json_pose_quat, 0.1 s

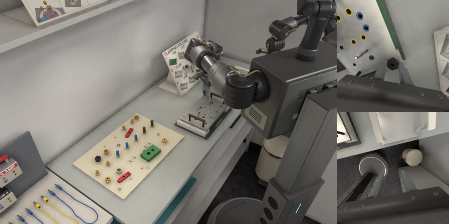R 427 -252 201, 0 0 -100, 50 -87 0, 44. L 588 45 87, 1 0 -100, 100 -10 0, 31. Base. Camera -552 832 1043, 70 -33 -63, -43 -90 0
{"right": {"position": [0.427, -0.252, 0.201], "rotation": [0.001, 0.966, 0.258, 0.000], "gripper": 0.044}, "left": {"position": [0.588, 0.045, 0.087], "rotation": [0.000, 0.740, 0.672, 0.003], "gripper": 0.031}, "base": [0.000, 0.000, 0.000]}

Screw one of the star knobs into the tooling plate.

{"left": {"position": [0.588, 0.046, 0.076], "gripper": 0.001}}
